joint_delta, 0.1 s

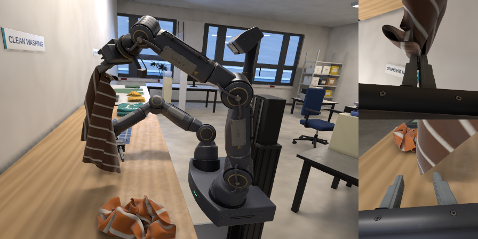R joints 15 59 26 68 32 77 67, 544 -11 875, -26 93 -24, 96 27 0, 44. L joints -26 18 -12 48 17 68 -30, 571 101 1278, 62 -61 -50, 66 74 -9, 3. Torso joints 377. Base. Camera 455 839 1318, -21 -94 -28, -98 19 7

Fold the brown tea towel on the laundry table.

R462532501488496484499500 L500499500500501500499497 B500500500
